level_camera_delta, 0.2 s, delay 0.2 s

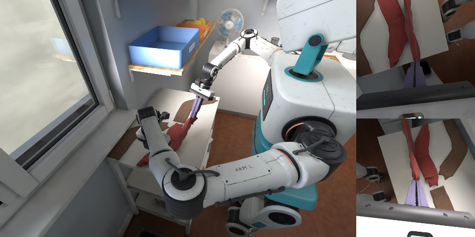R 69 637 744, -31 90 -29, -69 0 73, 3. L -100 640 464, 5 100 7, 88 -1 -48, 3. Base. Camera 1545, -2 66 75, 100 2 0

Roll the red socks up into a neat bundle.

R469536512498508502498 L458540517496507502497 B500500500
